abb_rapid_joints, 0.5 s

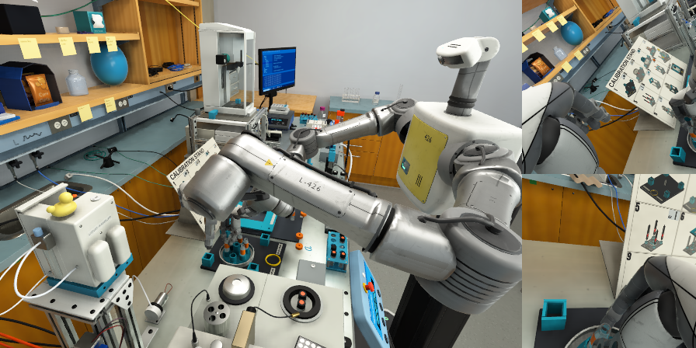R joints 73 14 -86 78 38 -83 134, 721 88 83, 15 24 -96, 76 -64 -4, 4, tips 16 35 134, 17 63 135, 7 49 68, -12 47 60. L joints 69 73 -50 84 121 -59 -38, 725 336 351, 13 -23 -96, -50 83 -26, 104, tips 9 10 133, 25 -112 135, 6 -113 135, -11 -113 131. Torso joints 856. Base. Camera 577 830 731, 4 -89 -46, -100 -6 3
T_ROB_R: MoveAbsJ [73.1,13.5,-85.7,77.7,37.7,-83.1,133.7], vmax, fine, tool0;
T_ROB_R: g_MoveTo 4.3;
T_ROB_R: Set_thumb [16.1,35.5,133.9];
T_ROB_R: Set_index [17.0,63.3,135.4];
T_ROB_R: Set_middle [7.1,48.6,67.9];
T_ROB_R: Set_ring [-11.6,47.1,60.1];
T_ROB_L: MoveAbsJ [68.6,72.7,-50.3,83.9,121.4,-59.2,-38.2], vmax, fine, tool0;
T_ROB_L: g_MoveTo 103.7;
T_ROB_L: Set_thumb [8.8,10.0,133.1];
T_ROB_L: Set_index [24.9,-112.4,134.9];
T_ROB_L: Set_middle [6.5,-112.7,135.3];
T_ROB_L: Set_ring [-11.4,-113.2,131.3];
Set_torso [855.8];
Set_base [0.0,0.0,0.0];

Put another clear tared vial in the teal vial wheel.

T_ROB_R: MoveAbsJ [72.3,13.0,-86.1,76.5,36.9,-82.1,133.8], vmax, fine, tool0;
T_ROB_R: g_MoveTo 0.0;
T_ROB_R: Set_thumb [16.1,44.4,131.9];
T_ROB_R: Set_index [18.0,55.2,133.4];
T_ROB_R: Set_middle [7.1,48.5,67.7];
T_ROB_L: Set_thumb [8.8,9.9,133.1];
T_ROB_L: Set_index [24.9,-112.5,134.8];
T_ROB_L: Set_middle [6.4,-112.6,135.3];
Set_base [0.0,-0.2,0.0];
